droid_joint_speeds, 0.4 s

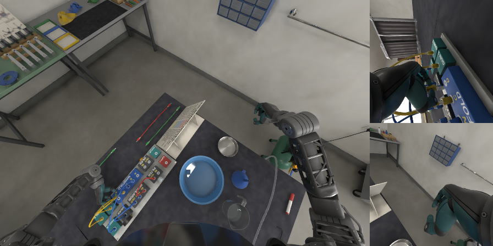R joints -7 45 6 127 34 -78 39, 469 -348 390, 4 16 -99, 97 -24 0, 12, tips 17 28 107, 17 66 107, 7 44 74, -10 41 66. L joints -24 51 -19 75 79 -102 131, 59 416 93, -27 -78 -57, 94 -33 0, 2, tips 18 -34 106, 19 -58 108, 6 -44 63, -10 -43 56. Torso joints 567. Base. Head 0 69. Camera 216 0 955, 36 0 -93, 0 -100 0

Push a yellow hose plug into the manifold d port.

[0.00, 0.00, 0.00, 0.00, 0.00, 0.00, 0.00, 0.88, 0.000, 0.000, 0.000, 0.000, 0.000, 0.000, 0.000, 0.000, 0.000, 0.000, 0.000, 0.000, 0.05, -0.07, -0.03, -0.14, 0.03, -0.01, -0.08, 0.99, 0.000, 0.000, 0.000, 0.000, 0.000, 0.000, 0.000, 0.000, 0.000, 0.000, 0.000, 0.000, 0.000, 0.000, 0.000, 0.000, 0.00, 0.00]
